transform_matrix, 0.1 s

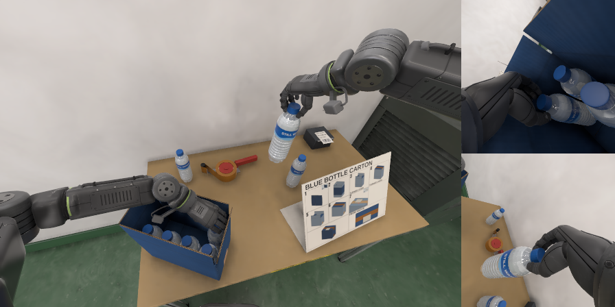R 546 -147 518, 26 -6 -96, 66 74 13, 23, tips 13 20 104, 18 55 105, 4 57 105, -10 51 102, -23 52 92. L 362 63 218, 13 -23 -96, 50 85 -14, 38, tips 12 -14 104, 18 -65 106, 4 -64 105, -10 -63 103, -23 -65 92. Base. Head 1 47. Camera 136 3 792, 68 1 -73, 2 -100 0
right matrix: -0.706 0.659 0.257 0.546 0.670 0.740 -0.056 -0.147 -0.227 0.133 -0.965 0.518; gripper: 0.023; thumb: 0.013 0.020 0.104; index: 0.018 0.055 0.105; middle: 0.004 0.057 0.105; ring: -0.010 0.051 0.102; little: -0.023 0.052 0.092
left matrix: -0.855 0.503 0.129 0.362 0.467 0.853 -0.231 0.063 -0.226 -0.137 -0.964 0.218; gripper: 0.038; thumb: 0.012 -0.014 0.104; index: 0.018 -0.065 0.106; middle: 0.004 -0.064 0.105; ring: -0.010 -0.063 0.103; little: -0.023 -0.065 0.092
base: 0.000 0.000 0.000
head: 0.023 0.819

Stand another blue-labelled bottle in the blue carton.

right matrix: -0.706 0.659 0.259 0.545 0.671 0.740 -0.055 -0.148 -0.228 0.135 -0.964 0.519; gripper: 0.007; thumb: 0.014 0.038 0.099; index: 0.017 0.045 0.102; middle: 0.005 0.049 0.102
left matrix: -0.855 0.502 0.130 0.356 0.468 0.854 -0.226 0.068 -0.225 -0.132 -0.965 0.267; gripper: 0.040; index: 0.018 -0.064 0.106; middle: 0.003 -0.069 0.104; ring: -0.010 -0.064 0.103; little: -0.023 -0.066 0.092
head: 0.020 0.819
